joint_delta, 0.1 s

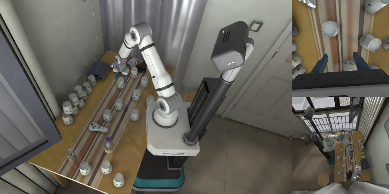R joints 53 44 110 1 26 -126, 359 -400 157, 1 0 -100, -95 30 0, 71. Torso joints 614. Base. Camera 281 649 1297, -8 -61 -79, -100 1 9

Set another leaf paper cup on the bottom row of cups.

R539473585490444469500 B500500500
